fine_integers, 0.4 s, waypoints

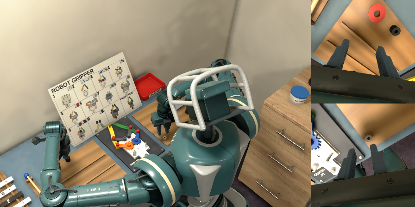R 347 -116 79, 0 1 -100, -37 -93 -1, 28. L 479 337 108, 0 0 -100, 51 -86 0, 52. Base. Camera -429 694 1386, 51 -49 -71, -67 -74 3
34684,-11612,7886,-30776,5965,4,2786,47901,33683,10831,-30290,-8280,61,5232,0,0,0

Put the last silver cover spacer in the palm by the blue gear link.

34524,-13022,4869,-30802,6081,22,2786,47950,33751,10761,-30284,-8280,64,5232,1,19,1
